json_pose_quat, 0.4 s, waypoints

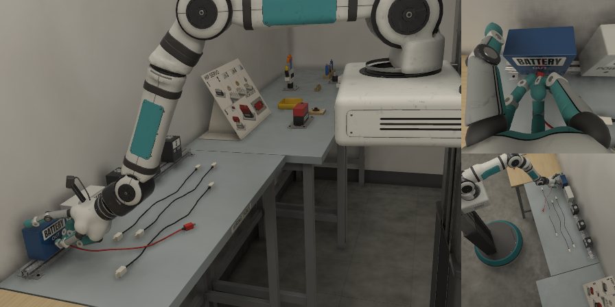R 807 81 59, 82 2 -57, -49 -50 -72, 69, tips 0 -91 147, -10 3 131, 7 14 147, 13 -17 93, -7 -6 146. Base. Camera 111 969 610, 27 -90 -33, -96 -26 -7
{"arm": {"position": [0.807, 0.081, 0.059], "rotation": [0.241, -0.769, 0.441, -0.397], "gripper": 0.069, "thumb": [0.000, -0.091, 0.147], "index": [-0.010, 0.003, 0.131], "middle": [0.007, 0.014, 0.147], "ring": [0.013, -0.017, 0.093], "little": [-0.007, -0.006, 0.146]}, "base": [0.000, 0.000, 0.000]}

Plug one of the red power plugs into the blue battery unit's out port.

{"arm": {"position": [0.815, 0.077, 0.061], "rotation": [0.242, -0.766, 0.440, -0.400], "gripper": 0.054, "index": [0.010, -0.009, 0.146], "middle": [0.000, 0.003, 0.141], "little": [0.003, 0.002, 0.140]}}
